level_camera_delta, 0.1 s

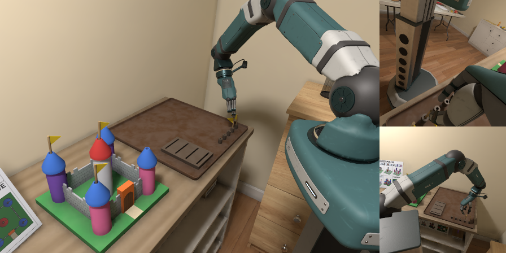R 215 458 914, 31 95 5, -9 9 -99, 11, tips 15 28 124, 16 65 125, 7 44 74. Base. Camera 557, 4 51 86, 100 -9 0

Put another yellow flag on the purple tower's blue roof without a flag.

R498502501500499500499t500500500i500500500m500500500 B500500500
